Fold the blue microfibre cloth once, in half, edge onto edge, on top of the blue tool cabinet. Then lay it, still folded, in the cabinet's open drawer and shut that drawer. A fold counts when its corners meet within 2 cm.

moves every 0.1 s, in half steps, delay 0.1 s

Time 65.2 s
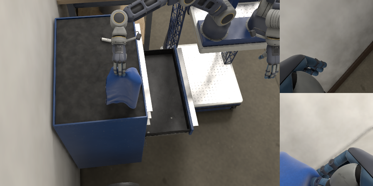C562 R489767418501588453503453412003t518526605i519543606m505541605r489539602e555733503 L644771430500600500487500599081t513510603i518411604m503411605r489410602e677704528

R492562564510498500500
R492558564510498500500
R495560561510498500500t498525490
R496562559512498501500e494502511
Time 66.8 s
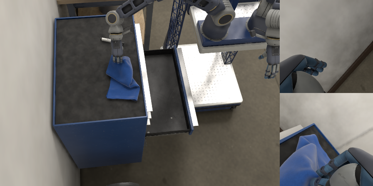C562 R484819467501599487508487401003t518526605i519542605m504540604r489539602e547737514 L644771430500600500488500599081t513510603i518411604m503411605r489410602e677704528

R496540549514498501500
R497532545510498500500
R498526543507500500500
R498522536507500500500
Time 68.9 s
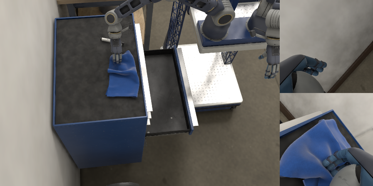C562 R482832482501600501510501400046t513511604i518569605m504572604r490567602e543742516 L644771430500600500487500599081t513510603i518411604m503411605r489410602e677704527

hold
R499490504i500498501m500497501
R500474503
R499456504
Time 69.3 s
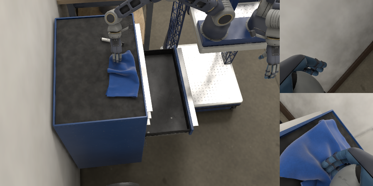C562 R481831483501600501510500400043t513511604i518566606m504567605r490567602e543741516 L644771430500600500487500599081t513510603i518411604m503411605r489410602e677704527

R494444508i500501500
R488446516
R480454523m500501499
R483470522
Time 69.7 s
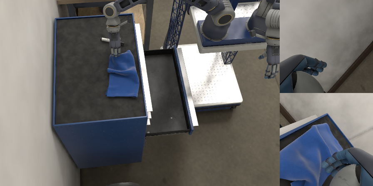C562 R479820484500600501510501400042t513511604i518566606m504566606r490567602e546738517 L644771430500600500488500599081t513510603i518411604m503411605r489410602e677704527

R492486514
R499496504
hold
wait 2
R504496478
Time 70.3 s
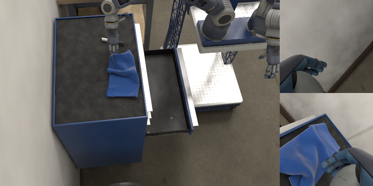C562 R478818486501600501510501400043t513512604i518566606m504567605r490567602e545738518 L644771430500600500488500599081t513510603i518411604m503411605r489410602e677704527

R506496452499502502500
R508496426
R506498412500504500500
R506500402
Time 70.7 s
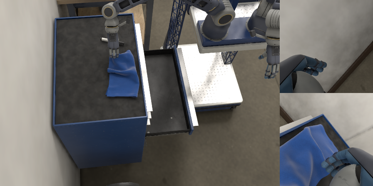C562 R479818474500600500509500400043t513512604i518566606m504567605r490567602e546739512 L644771430500600500488500599081t513510603i518411604m503411605r489410602e677704527

R507502400500504500500e505518444
R508508399
R509510402499504502500
R508512409
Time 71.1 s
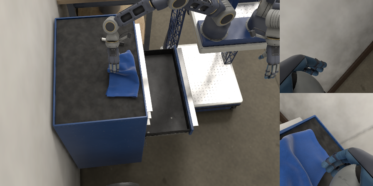C562 R480819455501600501506501400043t513512604i518567606m504567605r490567602e547742503 L644771430500600500488500599081t513510603i518411604m503411605r489410602e677704528

R508512419500502500500
R508512436500502500500
R506506452
R504502475
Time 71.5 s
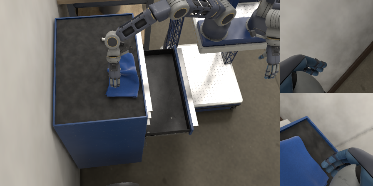C562 R482822437500600501504501400043t513512604i518567606m504567605r490567602e547748494 L644771430500600500487500599081t513510603i518411604m503411605r489410602e677704528

hold
hold
hold
R500508503
R499528504
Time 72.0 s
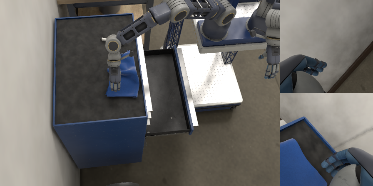C562 R482823434500600501504501400043t513512604i518567606m504567605r490567602e547750492 L644771430500600500487500599081t513510603i518411604m503411605r489410602e677704528

R500542507
R498546509
R500542507
R499534504
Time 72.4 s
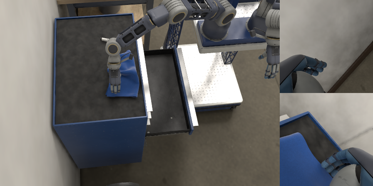C562 R482832435500600501504501400043t513512604i518567606m504567605r490567602e545754492 L644771430500600500488500599081t513510603i518411604m503411605r489410602e677704528

R500522503
R502514501
R500510503m500500501
Rt500501500i500501499
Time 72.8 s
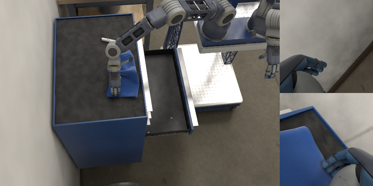C562 R482835435500600500504500400043t513511604i518566606m504567604r490567602e544755492 L644771430500600500488500599081t513510603i518411604m503411605r489410602e677704528

hold
Rm499500501
hold
Ri500501501m499501501
Rt499502500
R500508503t500505500i500496500m500495500r500495500
R502508501i500495500
R503506500t500505500i500495500m500495500r500495500
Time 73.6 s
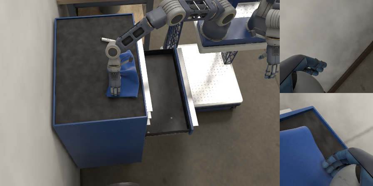C562 R482836434500600500504500400039t513513604i518564605m503564605r490565602e544755492 L644771430500600500488500599081t513510603i518411604m503411605r489410602e677704528

R502506501t500505500i500496500m500495500r500495500
R500506500i500496500m500496500r500495500
R501506498t500499500i500496500m500496500r500495500
Rt500499500i500496500m500496500r500495500
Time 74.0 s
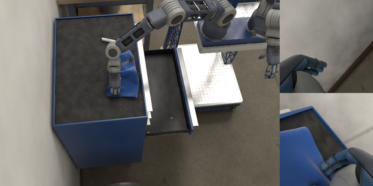C562 R482836434500600500504500400032t513516605i518560605m504559605r490560602e544756492 L644771430500600500488500599081t513510603i518411604m503411605r489410602e677704528

R502508501i500496501m500496501r500495500
R502506501i500496500m500496501r500495500
R503506500i500495500m500496500r500495500
R503508500i500494500m500495500r500494500
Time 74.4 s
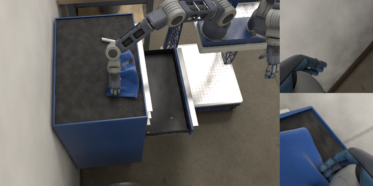C562 R482835433500600500504500400029t512514605i517555606m504555605r490554602e544756491 L644771430500600500488500599081t513510603i518411604m503411605r489410602e677704528

R501508498m500495500r500494500
Ri500495500r500494500
R500506503i500494500m500496500r500494500
Ri500495500m500496501r500494500
